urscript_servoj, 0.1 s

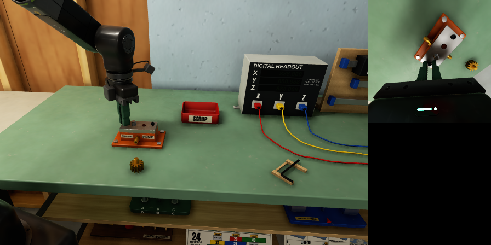R joints 2 26 101 1 53 29, 456 -75 67, 0 2 -100, -52 -86 -1, 10. Torso joints 439. Camera -69 -455 415, 82 30 -49, 35 -94 2
servoj([0.0327, 0.4496, 1.7673, 0.0207, 0.9285, 0.4986])
rq_move(231)
set_torso([0.439])

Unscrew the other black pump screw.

servoj([0.0310, 0.4454, 1.7754, 0.0185, 0.9162, 0.5043])
rq_move(238)
